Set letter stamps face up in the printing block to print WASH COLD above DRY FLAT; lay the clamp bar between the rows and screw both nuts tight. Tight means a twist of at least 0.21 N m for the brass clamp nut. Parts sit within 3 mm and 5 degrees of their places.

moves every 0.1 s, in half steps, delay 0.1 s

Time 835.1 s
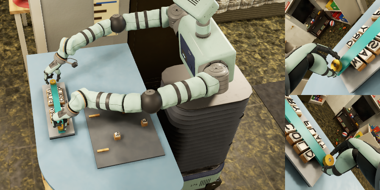C546 R413814563499600499413499451021t513515604i513563605m506536563e488766626 L435814493499600501597500524007t496475604i528447606m505463559e530753483

L504496501t513508500i488492500
Lt515507499i485493499
Lt511502499i489499499
Lt506495499i494506499
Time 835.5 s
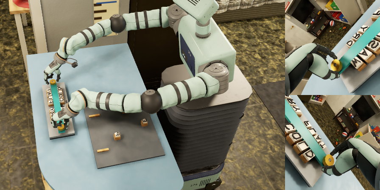C546 R413814563499600499413499451021t513515604i513563605m506536563e488766626 L435814493499600501597500524019t506482605i518439606m505463559e530753483

Lt503489498i499512498
Lt502488498i501512498
Lt499489498i502511498
Lt498489498i503511498
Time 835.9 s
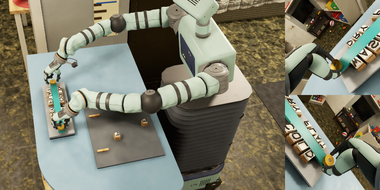C546 R413814563499600499413499451021t513515604i513563605m506536563e488766626 L435814493499600501597500524015t512480604i512442605m505463559e530753483

Lt497489498i504511497
Lt496488498i505511497
Lt496487498i505512497
Lt496486498i504513497
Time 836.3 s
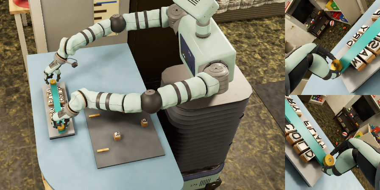C546 R413814563499600499413499451021t513515604i513563605m506536563e488766626 L435814493499600501597500524014t507479604i517443605m505463559e530753483

Lt498486499i503513498
Lt500486499i501513497
Li499513497
Lt496499500i503502500
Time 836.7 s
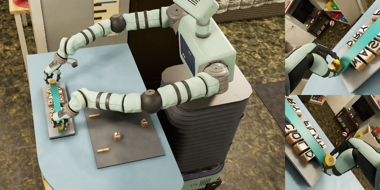C546 R413814563499600499413499451021t513515604i513563605m506536563e488766626 L435814493499600501597500524007t499474604i525447605m505463559e530753483

Lt495502500i503499500
Lt496505500i502497500
Lt503507500i497494500
Lt510508500i490492500
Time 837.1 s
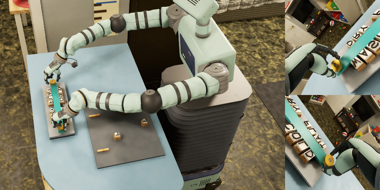C546 R413814563499600499413499451021t513515604i513563605m506536563e488766626 L435814493499600501597500524008t495475604i528446605m505463559e530753483

Lt515508500i486493500
Lt513505499i487497499
Lt509498499i493503499
Lt504491499i498509499
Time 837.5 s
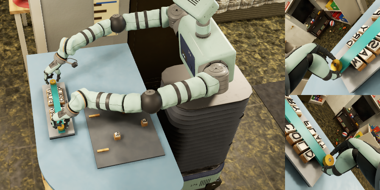C546 R413814563499600499413499451021t513515604i513563605m506536563e488766626 L435814493499600501597500524019t510482604i514439605m505463559e530753483

Lt502488498i500512498
Lt499489498i501511498
Lt498489498i502511498
Lt498489498i504511497
Lt497488498i505511497
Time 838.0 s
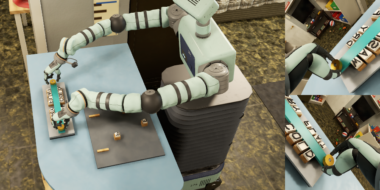C546 R413814563499600499413499451021t513515604i513563605m506536563e488766626 L435814493499600501597500524015t511480604i513442605m505463559e530753483

Lt497487498i505512497
Lt496486498i504512497
Lt497486498i503513497
Lt499486498i502513497
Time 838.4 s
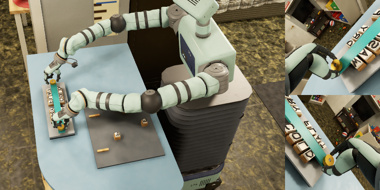C546 R413814563499600499413499451021t513515604i513563605m506536563e488766626 L435814493499600501597500524012t505478604i520444605m505463559e530753483

Lt501486499i500513497
Lt497498500i503503500
Lt495501500i503499500
Lt496502500i503498500
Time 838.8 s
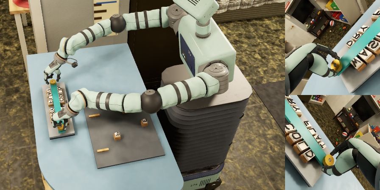C546 R413814563499600499413499451021t513515604i513563605m506536563e488766626 L435814493499600501597500524006t498474604i527448605m505463559e530753483

Lt500505500i499496500
Lt508507500i493493500
Lt514508500i487492500
Lt515507500i486494500
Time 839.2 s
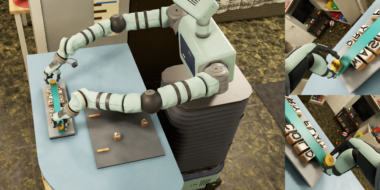C546 R413814563499600499413499451021t513515604i513563605m506536563e488766626 L435814493499600501597500524012t497478604i527444605m505463559e530753483

Lt510501499i490500499
Lt505493499i495507499
Lt502488498i499512498
Lt499488498i501512498
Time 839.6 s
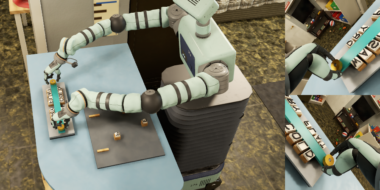C546 R413814563499600499413499451021t513515604i513563605m506536563e488766626 L435814493499600501597500524019t511482604i513439605m505463559e530753483

Li502511498
hold
Lt498489498i503511498
Lt498489498i503511497
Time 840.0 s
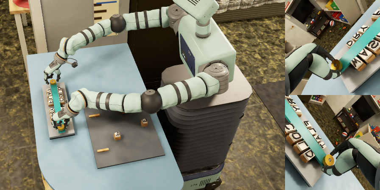C546 R413814563499600499413499451021t513515604i513563605m506536563e488766626 L435814493499600501597500524015t511480604i513442605m505463559e530753483

Lt498488498i504511497
Lt498488498
Lt498488498i502511497
Lt499488498i501511497
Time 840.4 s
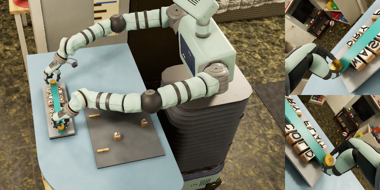C546 R413814563499600499413499451021t513515604i513563605m506536563e488766626 L435814493499600501597500524014t507479604i517443605m505463559e530753483

Lt498499500i502501500
Lt498502500i503499500
Lt498503500i503497500
Lt499503500i501497500
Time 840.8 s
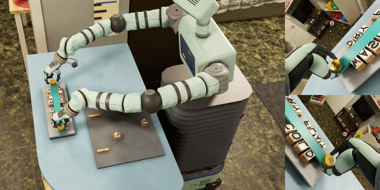C546 R413814563499600499413499451021t513515604i513563605m506536563e488766626 L435814493499600501597500524015t504479604i521442605m505463559e530753483

Lt503503500i497497500
Lt506503500i493497500
Lt509503500i492498500
Lt507500500i494500500
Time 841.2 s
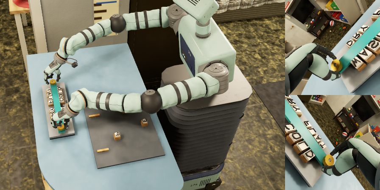C546 R413814563499600499413499451021t513515604i513563605m506536563e488766626 L435814493499600501597500524019t507483604i517439605m505463559e530753483

Lt504495499i497505499
Lt502489498i500511498
Lt501487498i501513498
Lt498489498
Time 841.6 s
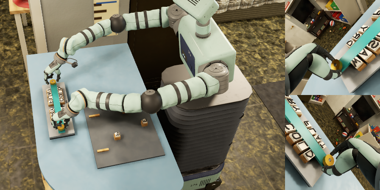C546 R413814563499600499413499451021t513515604i513563605m506536563e488766626 L435814493499600501597500524015t512480604i513442605m505463559e530753483

hold
hold
Li502510497
hold
Lt499489498
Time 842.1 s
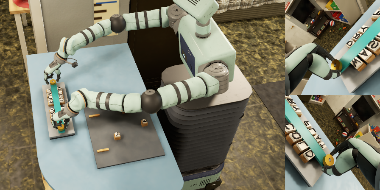C546 R413814563499600499413499451021t513515604i513563605m506536563e488766626 L435814493499600501597501524015t510480604i513442605m505463559e530753483

Li502510498
Lt499489498
hold
Lt500501500i501499500
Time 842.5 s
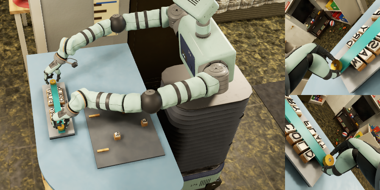C546 R413814563499600499413499451021t513515604i513563605m506536563e488766626 L435814493499600501597500524015t509479604i515442605m505463559e530753483

Lt499504500i501496500
Lt500504500
Lt501503500i500497500
Lt502502500i498498500
